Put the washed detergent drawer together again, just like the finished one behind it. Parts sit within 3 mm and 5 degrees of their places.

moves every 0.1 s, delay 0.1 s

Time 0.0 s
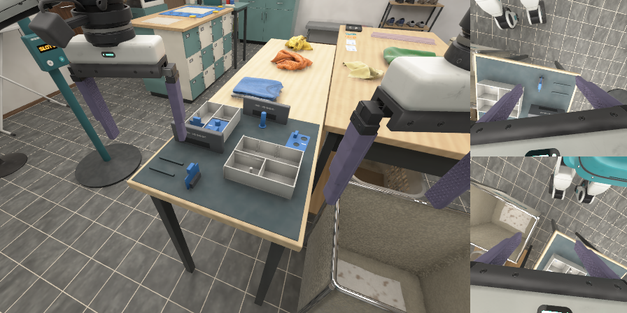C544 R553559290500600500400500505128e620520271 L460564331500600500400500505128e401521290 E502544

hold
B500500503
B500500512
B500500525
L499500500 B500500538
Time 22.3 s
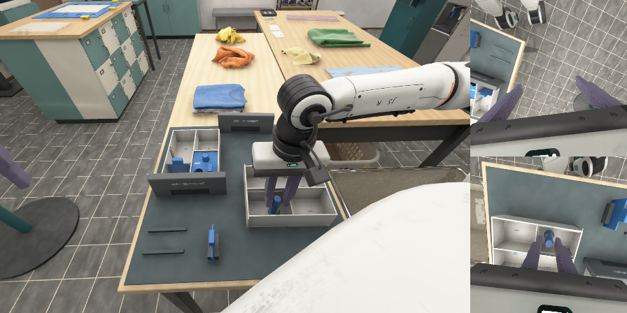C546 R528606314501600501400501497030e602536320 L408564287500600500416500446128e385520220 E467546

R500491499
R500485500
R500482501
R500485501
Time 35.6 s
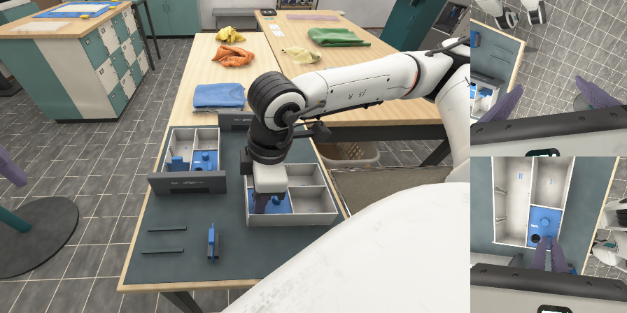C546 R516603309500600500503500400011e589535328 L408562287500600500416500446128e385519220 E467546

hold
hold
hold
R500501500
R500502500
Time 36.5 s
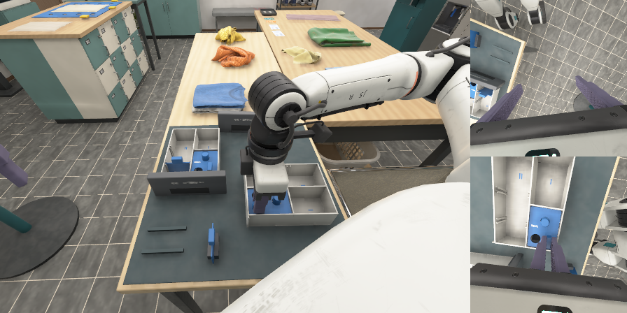C546 R516604309500600501503501400011e590535328 L408562287500600500416500446128e385519220 E467546

hold
hold
R500503499500500500514
R500503499500500501505
hold
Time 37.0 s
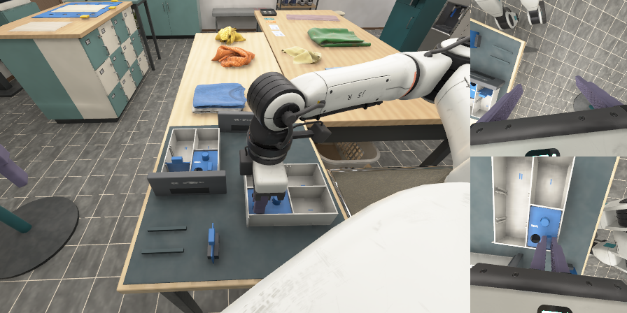C546 R516604310500600501503501400011e589535328 L408562288500600500416500446128e385519220 E467546

hold
hold
hold
hold
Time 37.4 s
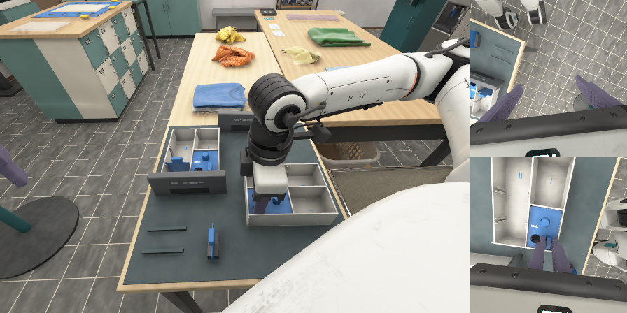C546 R516604309499600501503501400016e590535328 L408563287500600500416500446128e385519220 E467546

hold
R500496500
R500491500
R500486501
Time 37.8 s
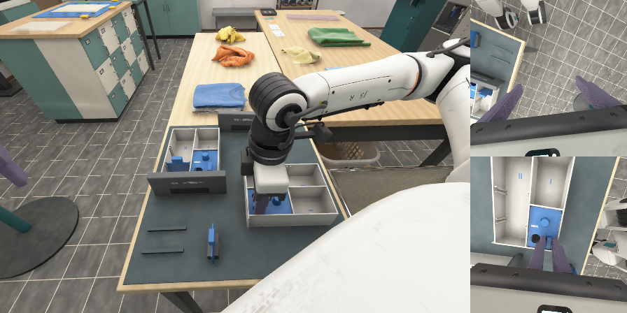C546 R516603309499600500503500400016e590535328 L408562287500600500416500446128e385519220 E467546

R500483501
R500485500
R500489500
R500495500
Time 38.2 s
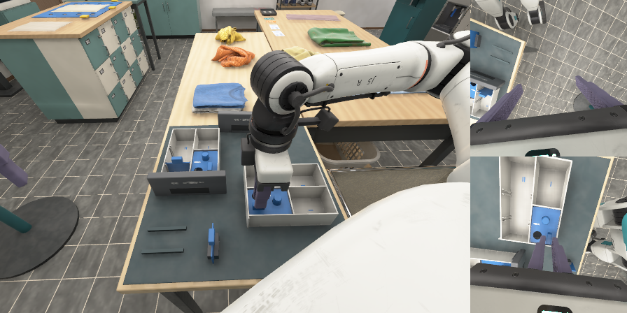C546 R516597309499600501503501400016e590533327 L408562287500600500416500446128e385519220 E467546

hold
hold
R498499499500504499500
R495499497500508499505
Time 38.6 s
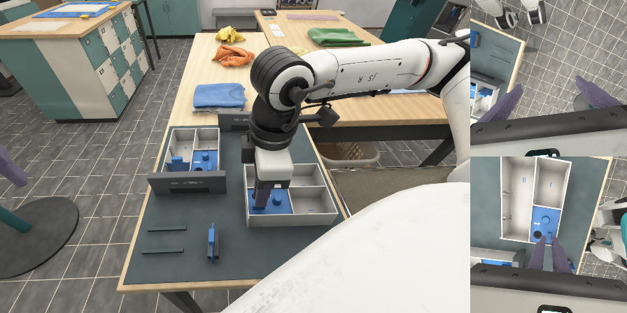C546 R516596309499600501502501400016e590532327 L408562287500600500416500446128e385519220 E467546

R492500495500512500500e490495504
R490500494500515500503
R490500493500517500500
R490500492500517500504
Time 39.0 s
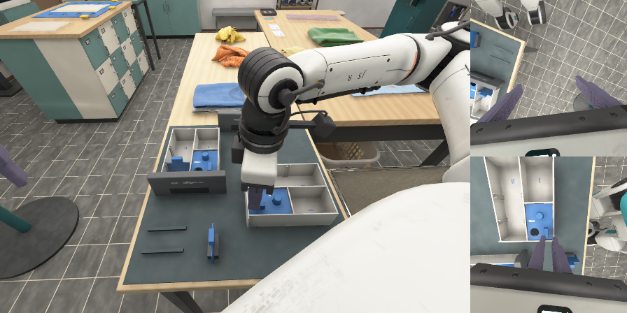C546 R513595307500600501482501402018e585530329 L408562287500600500416500446128e385519220 E467546

R490500492500517500500
R490500493500517500503
R490500493499517501500
R490500493499517501500
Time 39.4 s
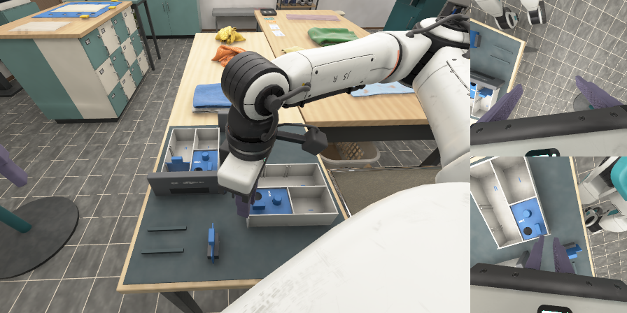C546 R508596304500600501457501410022e579530332 L408562287500600500416500446128e385519220 E467546

R490500493500517500500
R490500493500517500500
R490500493500516500500e486494502
R490500493500516500503
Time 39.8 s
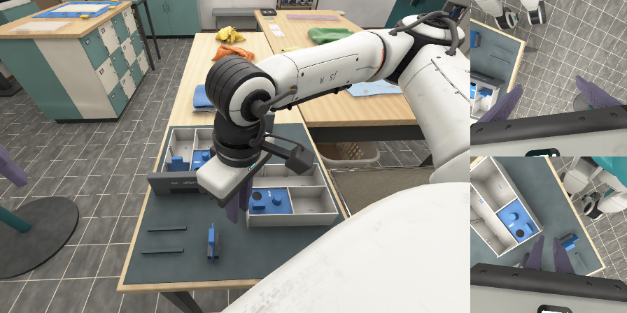C546 R504595301500600500435500424022e573529333 L408562287500600500416500446128e385519220 E467546

R490500493500517500500
R490500493500517500505
R490500493500517500500
R490500493500517500506
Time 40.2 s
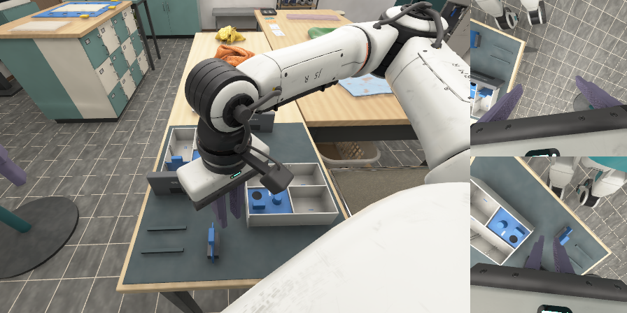C546 R499595298501600501418501443027e566526334 L408562287500600500416500446128e385519220 E467546

R490500493500517501500
R490500493500517501500
R490500493499516500500
R491501493499516500500
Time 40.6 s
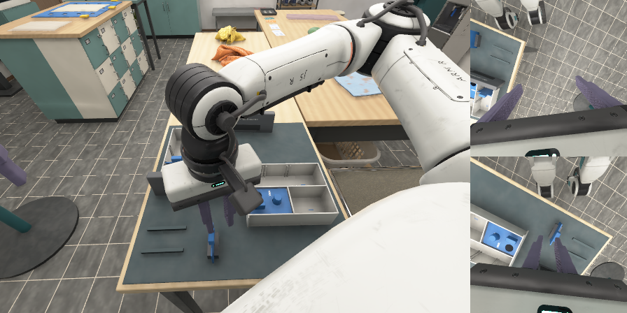C546 R495595295501600500406501467028e559526334 L408562287500600500416500446128e385519220 E467546

R491502494500517500500
R492504495500516500505
R495508496500512500500
R497510498500508500500
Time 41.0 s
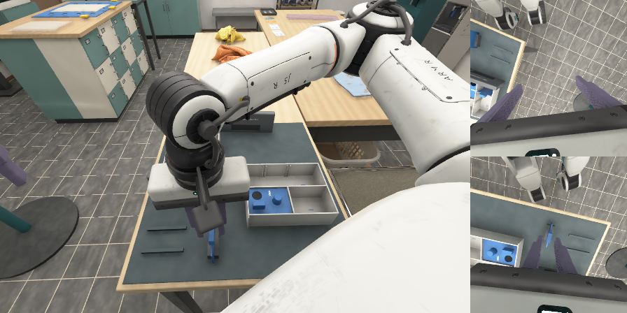C546 R491596292501600500400501491028e554525334 L408562287500600500416500446128e385519220 E467546

R499507499
R500502500500501501497
hold
hold
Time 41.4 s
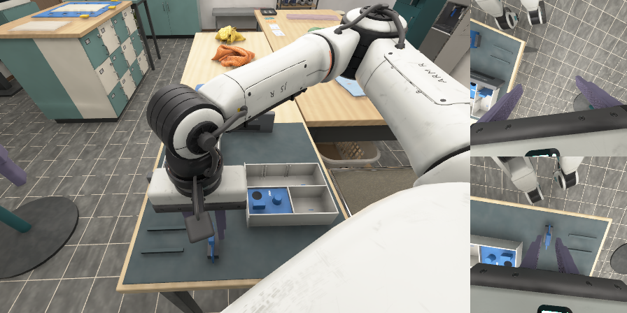C546 R491599292500600500400500496033e553527335 L408562287500600500416500446128e385519220 E467546

hold
hold
hold
hold
hold
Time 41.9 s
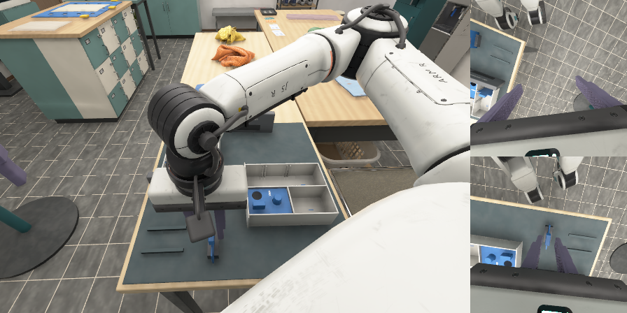C546 R491599292500600500400500496030e553527335 L408562287500600500416500446128e385519220 E467546

hold
R500502500
R501503500500500500496
R501505500e499499500
R501507500500500500493
R500508500
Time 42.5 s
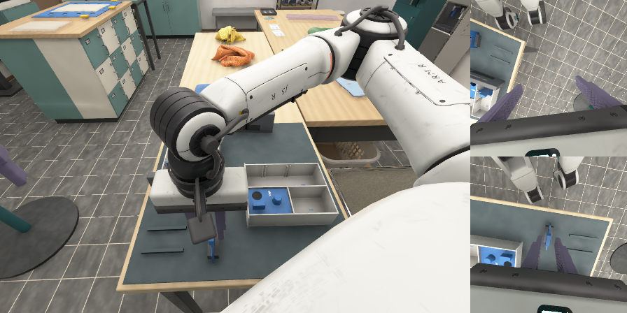C546 R491601292500600500400500496026e553528335 L408563287500600500416500446128e385519220 E467546

R501508500
R500506501
R500504501
R499502500
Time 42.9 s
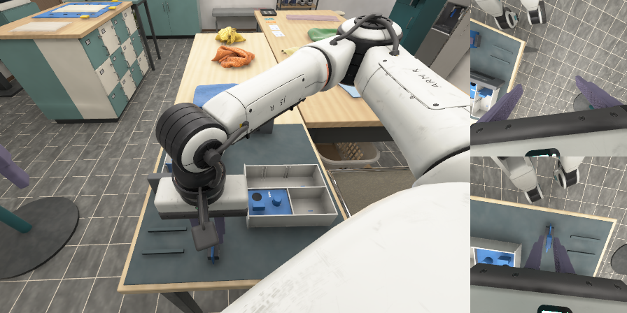C546 R491605292500600500400500496023e553530335 L408563287500600500416500446128e385520220 E467546

R500501500500500500503
R500500500
R500500500500500500477
hold
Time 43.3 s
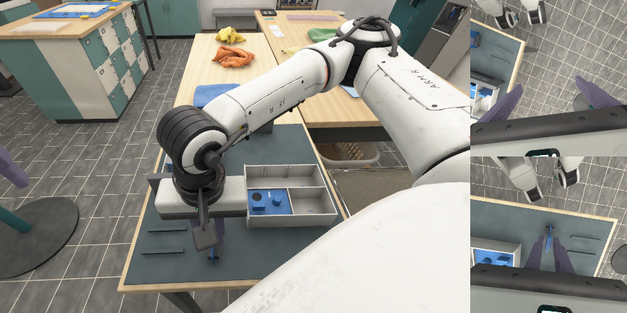C546 R491605292500600500400500496023e553530335 L408563287500600500416500446128e385520220 E467546

hold
hold
hold
hold
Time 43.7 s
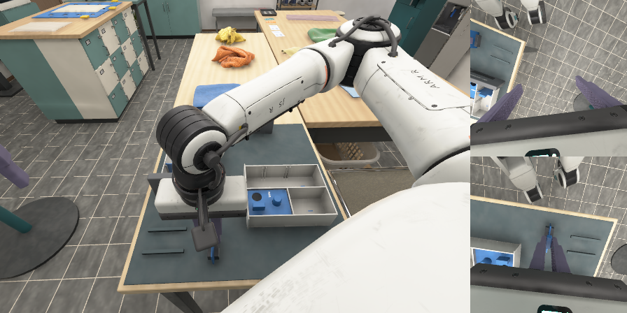C546 R491605292500600500400500496011e553530335 L408563287500600500416500446128e385520220 E467546

hold
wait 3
R500493500
R500486500
R500479500
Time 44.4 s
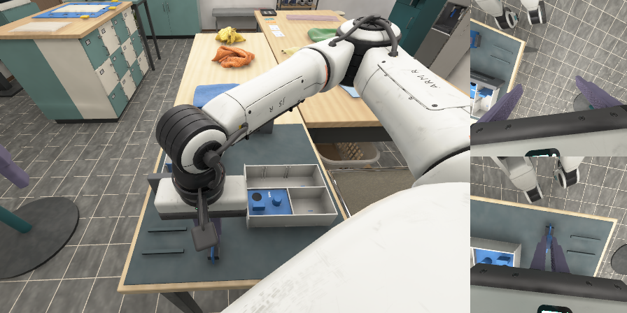C546 R491604292500600500400500496011e553530335 L408563287500600500416500446128e385520220 E467546

R501475501
R504474505
R507476509
R511478513
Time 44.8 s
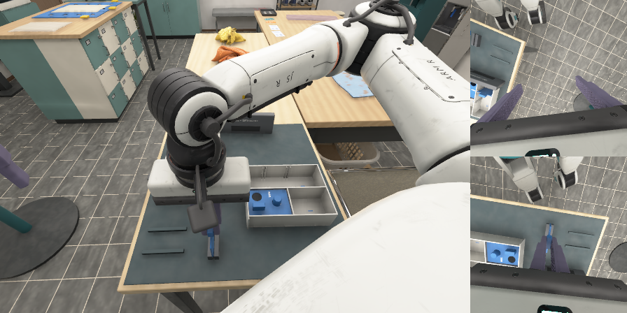C546 R492594293500600500400500496011e555525334 L408563287500600500416500446128e385520220 E467546

R513482515500500499500
R515488518
R516495520
R517499522
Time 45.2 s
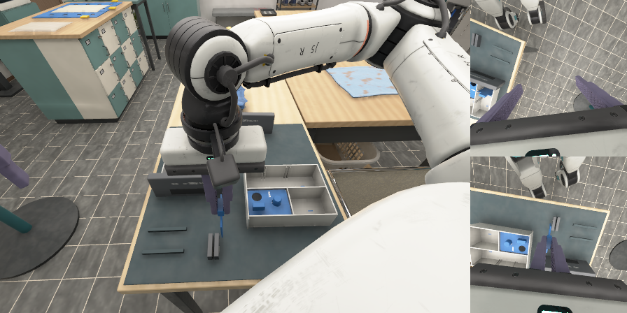C546 R497586300501600500400501496011e565522334 L408563287500600500416500446128e385520220 E467546

R518500523e528502495
R518500523
R518500522501501500500
R519500523
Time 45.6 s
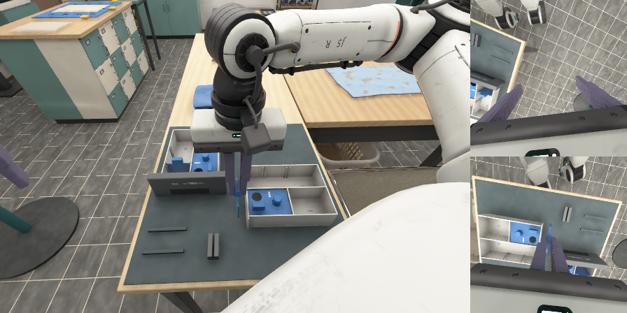C546 R505585310500600500400500496011e577524331 L408563287500600500416500446128e385520220 E467546

R519500523
R518500522
R517500521500501499500
R517500522
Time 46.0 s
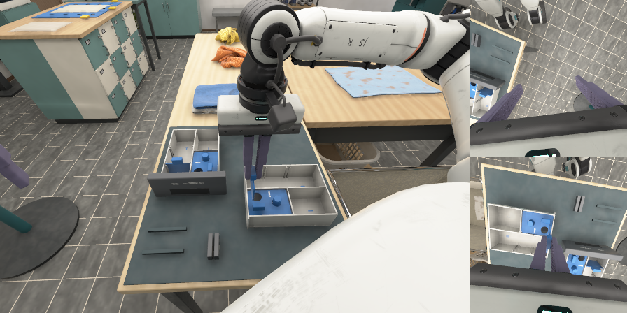C546 R513585320500600500400500496011e588527328 L408563287500600500416500446128e385520220 E467546

R517501522
R516503521
R515505517
R510508510
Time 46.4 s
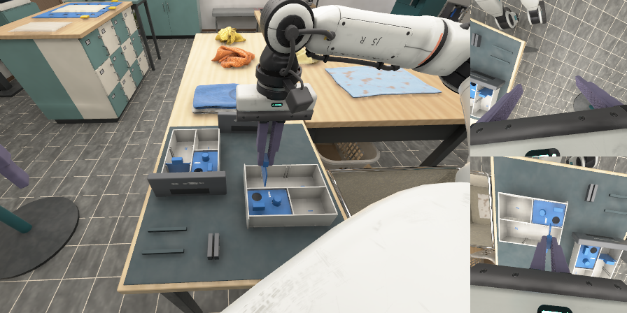C546 R521586329501600500400501497011e595529325 L408563287500600500416500446128e385520220 E467546

R504510505
R501506501
R500502500
hold
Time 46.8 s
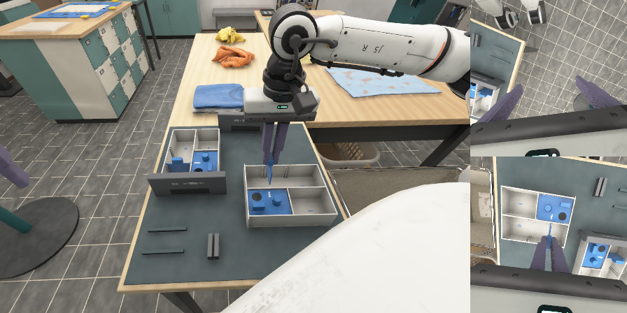C546 R524589332501600500400501497011e598531323 L408563287500600500416500446128e385520220 E467546

hold
hold
R499502500
R499503501
R499504501500501500500
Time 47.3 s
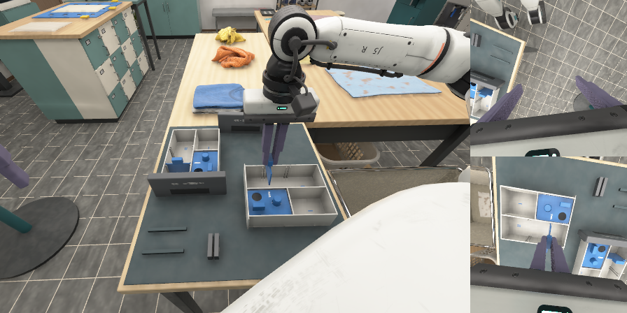C546 R524590332501600500400501497011e597531323 L408563287500600500416500446128e385520220 E467546

R500504501
R500502501
hold
hold
R500502500
